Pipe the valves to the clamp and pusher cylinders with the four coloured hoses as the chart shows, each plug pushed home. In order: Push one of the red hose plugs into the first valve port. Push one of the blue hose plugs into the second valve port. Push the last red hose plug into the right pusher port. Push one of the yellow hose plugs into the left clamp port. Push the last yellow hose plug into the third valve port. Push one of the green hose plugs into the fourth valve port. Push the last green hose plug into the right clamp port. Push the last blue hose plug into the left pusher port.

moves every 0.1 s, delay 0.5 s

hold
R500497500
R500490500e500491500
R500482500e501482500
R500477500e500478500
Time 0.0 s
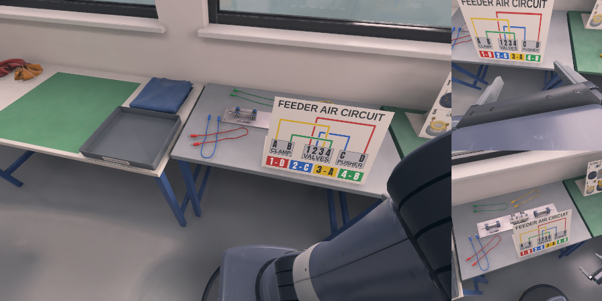C551 R611608306507562578597478508110e537523258

R500476500e498479500
R500476501e498480500
R500481501e501480500
R500490500e505482500
hold
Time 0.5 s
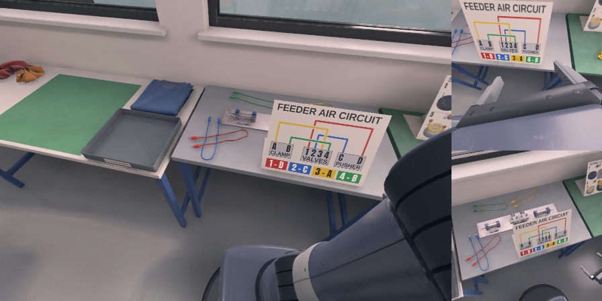C551 R611607306507562578597478508110e537525258

R500500500
hold
hold
hold
B502499499
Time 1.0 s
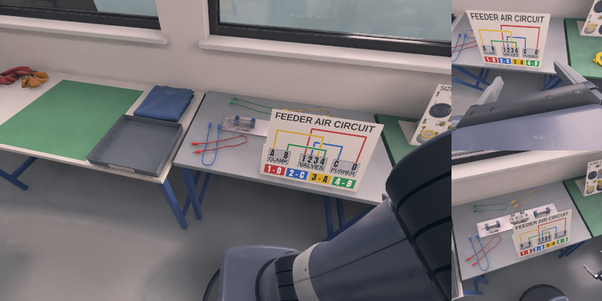C551 R611608306507562578597478508110e537524258

B509496497
B519491494
B529486491
B538482488
B545478485
B551475483
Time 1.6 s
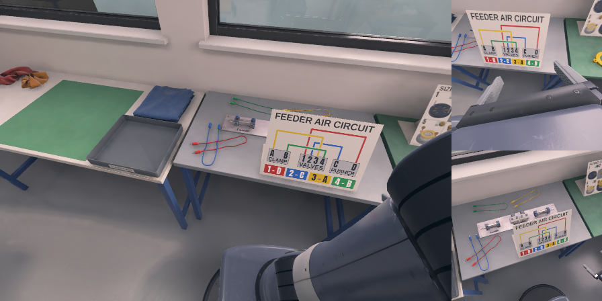C551 R611608306507562578597478508110e537523259

B555473482
B558471481
B558472481
B558472481
B556472482
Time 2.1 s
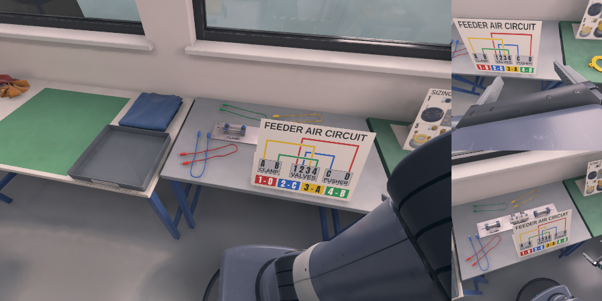C551 R611608306507561579597478508110e539523262

B551475484
B546478485
B538482488
B530485490
B520490493
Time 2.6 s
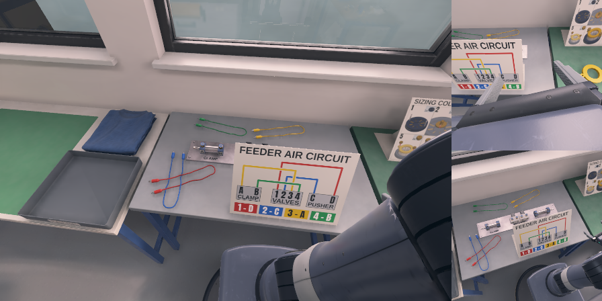C551 R611608306507562578597478508110e537523258

B510495497
hold
hold
hold
hold
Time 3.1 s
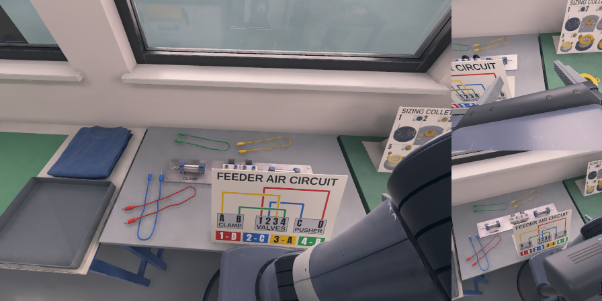C551 R611608306507562578597478508110e537523258

R499500502500500500460
R490501507499497501460
R479502513498494501460
R466503521497491501460
R456504527497488502460
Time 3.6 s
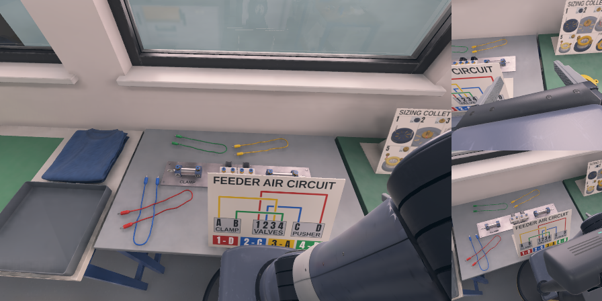C551 R611608306507562578597478508110e537523259

R451504528497486503463
R450504528497486503500
R450504526497486502500
R450505525498486502500
R450505524498486503500
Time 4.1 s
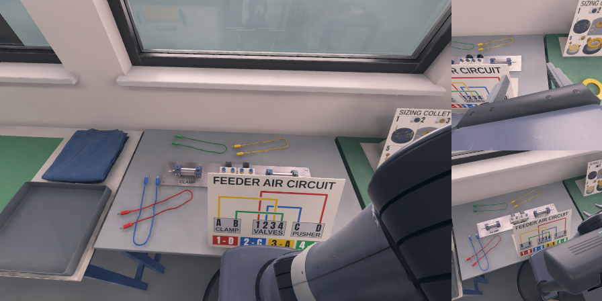C551 R602609312500564577597480516077e533524258

R450504523497486503500
R449504522498486502500
R448505521498486502500
R448505519498486503500
R449505518498486503500
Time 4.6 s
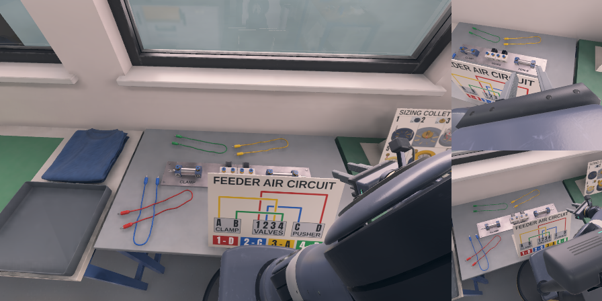C551 R575611327478568570590485542040e526524252

R449506517498487502500
R447507516498487502500
R447507514498487502500
R448508513497487501500
R448509511498488501500
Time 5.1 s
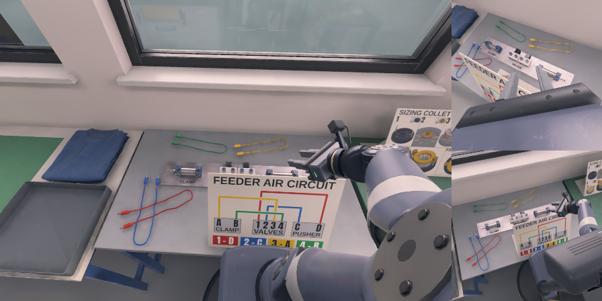C551 R546614338459570558576491564040e530524248

R447510510498488501500
R447511509498488501500
R447512507498489501500
R449513505498490501500
R448514504498489501500
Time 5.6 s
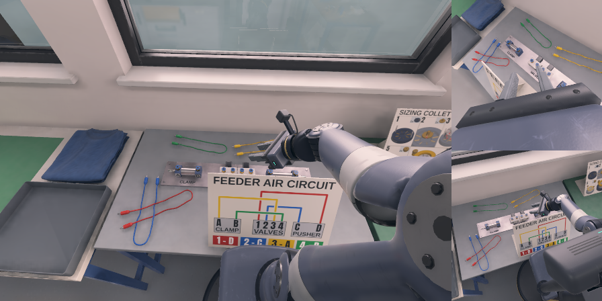C551 R517619347445572543558496581040e537523256

R449516503499490500500
R449518501499490500500
R450519498499490500500
R451521496499491500500
R451522494499491501500
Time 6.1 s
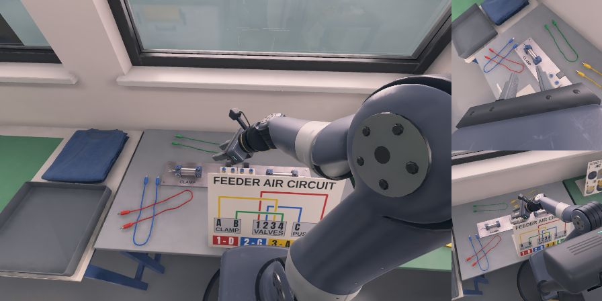C551 R487625350437573527540500592040e535525273

R453523492499491501500
R454525490500491500500
R455526488500491500500
R455527485500491500500
R457528484500492501500
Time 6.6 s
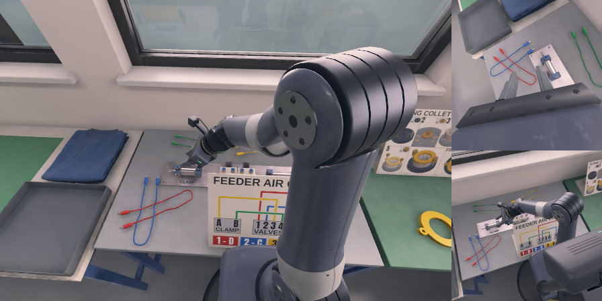C551 R459636350434574513522502598040e523530290

R458529483500492501500
R459530482500492500500
R461531481501492501500
R462532480501491501500
R464534480501491501500
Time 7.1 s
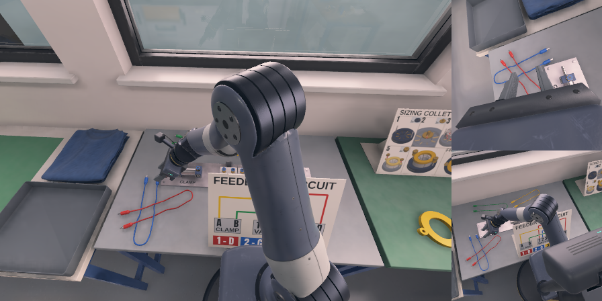C551 R433650343433574501504503600040e506540300

R467534482502491502500
R474529486502492502500
R484520491501494501500
R493510495
hold
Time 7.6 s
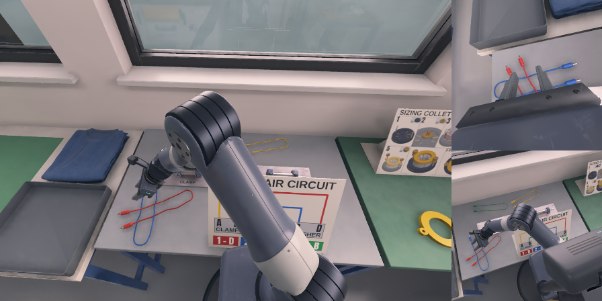C551 R411668332434574490488503599040e487555305

hold
hold
hold
hold
hold
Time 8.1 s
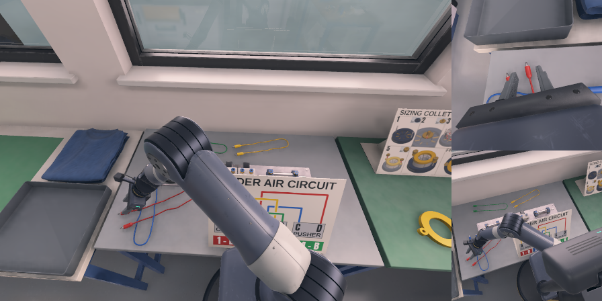C551 R399681326434573483476500597040e476568306

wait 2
R498507498500500501490
R494515497501500501483
R492519496
R493518497
R495514498
R497509499
R499504499
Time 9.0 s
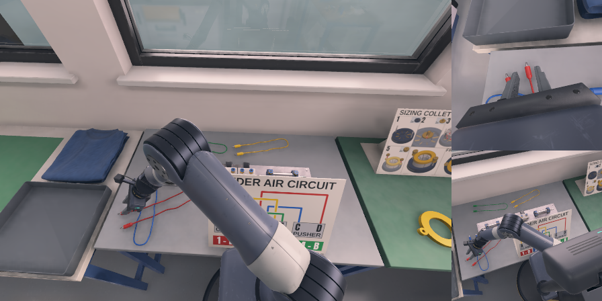C551 R398682326434573483476500597035e475569306

R500501499
hold
R501499500500500500477
hold
hold
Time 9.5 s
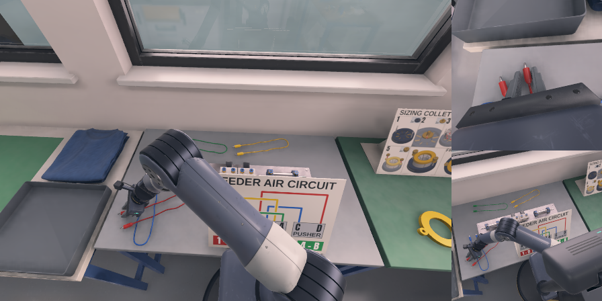C551 R394692324434573484476500597023e471577307

R501499499
hold
hold
hold
R503493501503495502500
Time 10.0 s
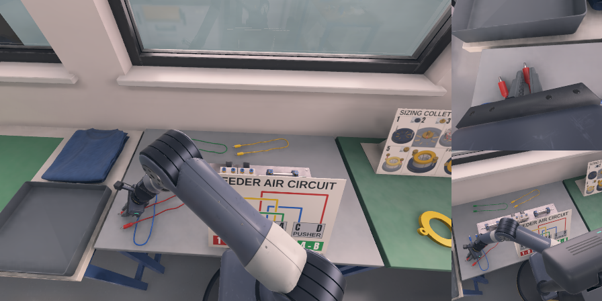C551 R394692324434573484476500597014e471577307

R506486504507489504500
R511480507510484505500
R516477510513479506500
R521477512514477506500
R525479513514477506500
R529480515515477506500
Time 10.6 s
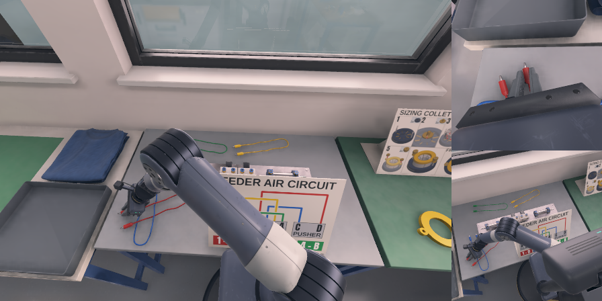C551 R395690325433572483471496596014e471576307

R532483517515478506500
R534485517515478505500
R537485517515477505500
R540486517515477506500
R541488517515478506500
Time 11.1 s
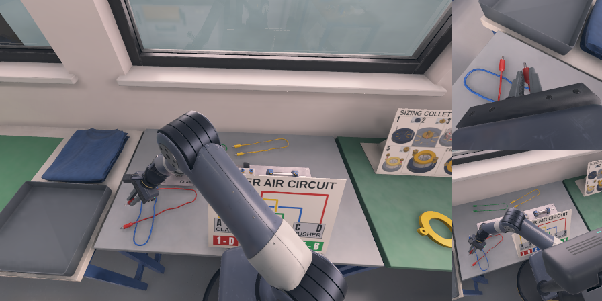C551 R405678331434570474438468572014e480569312

R544489517516479506500
R546489516517479506500
R548490515517479506500
R549491515517479506500
R551492514518480506500
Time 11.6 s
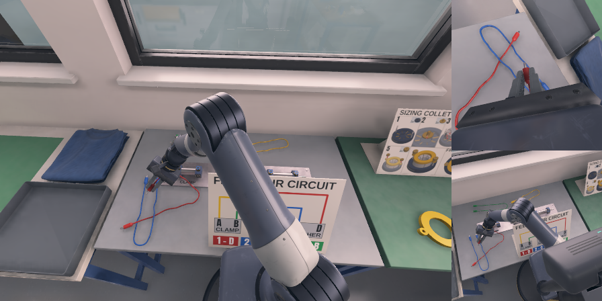C551 R423671340438571468422447533013e492563317

R552492512519482507500
R552493511520483507500
R550494512521484507500
R547496513522485507500
R542497513523487507500
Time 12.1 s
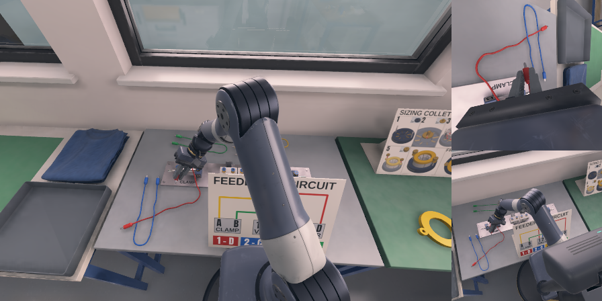C551 R451665351443575467427435477013e507556321

R536498514524488507500
R531500515524488507500
R526503515525489507500
R522505513525489507500
R518507512525490506500
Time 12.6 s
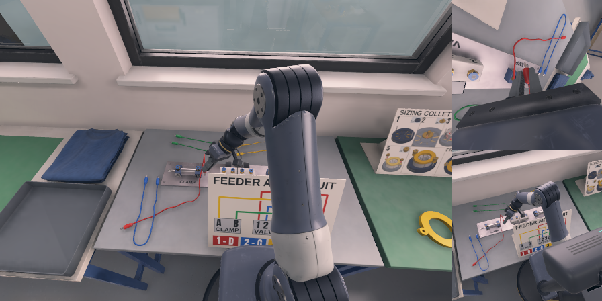C551 R478662359440578480450444433013e523549320

R514510510523490505500
R509509506519492503500
R504507502513495502500
R502503501507498501500
hold
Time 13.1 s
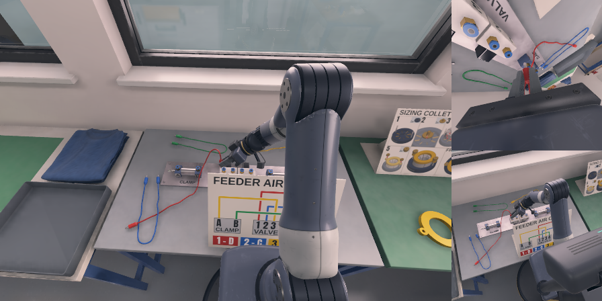C551 R493664367432573501474477406013e534548321

hold
hold
hold
hold
R497505499500499498500
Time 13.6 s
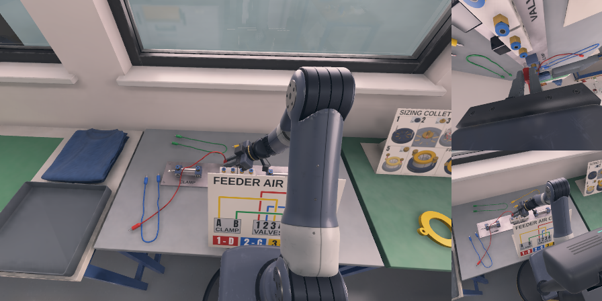C551 R496668370428568512484500401013e539552324

R494511499500499497500
R496510499500500498500
R499506499
R500505499
R500505499
R501503499
hold
R500501499499500499500
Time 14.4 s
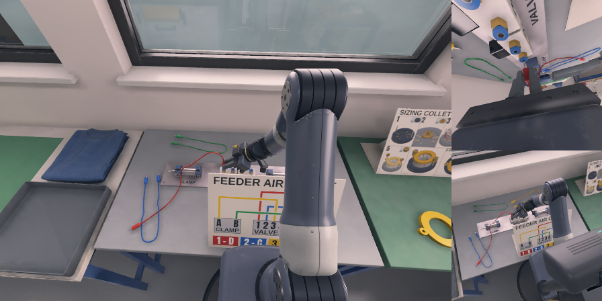C551 R495671369430570511485501401013e537554326

hold
hold
R500506499
R499510499
R499511499500500499500
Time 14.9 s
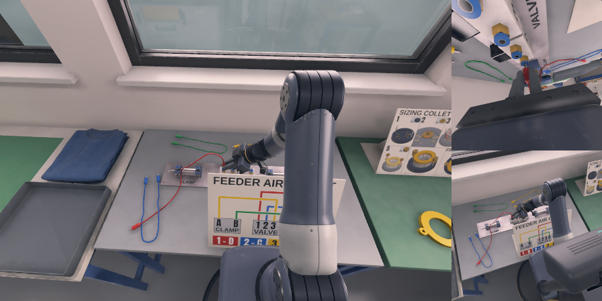C551 R495673370430570511485501401013e537555327

R499511499500500498500
hold
hold
R500502499499500499500
R500499499500500500500
